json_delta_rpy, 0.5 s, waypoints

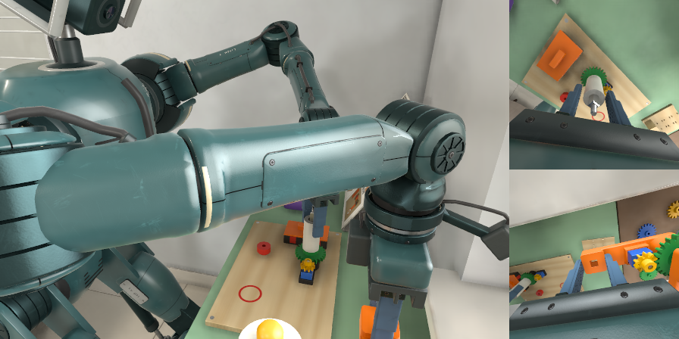R 541 -207 933, 0 0 -100, 0 -100 0, 39. L 436 107 837, 0 0 -100, 49 -87 0, 44. Base. Camera 483 -530 1253, -23 88 -42, 97 25 0

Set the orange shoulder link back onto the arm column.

{"right": {"position": {"x": -32.2, "y": 97.8, "z": 8.8}, "rotation": {"roll": -0.4, "pitch": 0.1, "yaw": 0.0}, "grip": 0.27}, "left": {"position": {"x": -24.0, "y": 31.8, "z": 82.7}, "rotation": {"roll": 0.0, "pitch": -0.1, "yaw": 0.0}, "grip": 0.44}, "base": {"forward": -0.1, "left": 0.0, "turn_left": 0.0}}
